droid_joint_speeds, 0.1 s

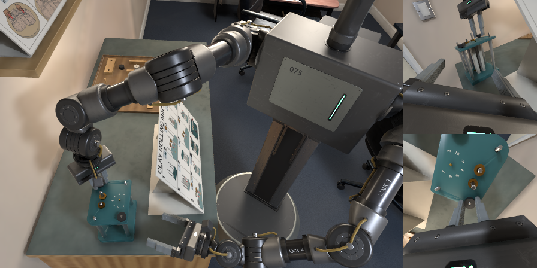R joints 108 -5 128 76 59 26 -58, 607 -402 173, 0 0 -100, 97 -23 0, 24. L joints 57 4 -99 61 19 18 -144, 601 -182 122, 29 -96 0, -83 -25 -50, 110. Torso joints 782. Base. Camera 808 41 920, -56 -31 -77, -56 83 7

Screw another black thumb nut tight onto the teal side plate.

[0.09, -0.10, -0.05, 0.15, -0.03, -0.04, 1.93, 1.00, 0.07, 0.05, 0.01, 0.14, -0.03, -0.09, 0.02, 0.00, -0.041, 0.000, 0.000, 0.00]
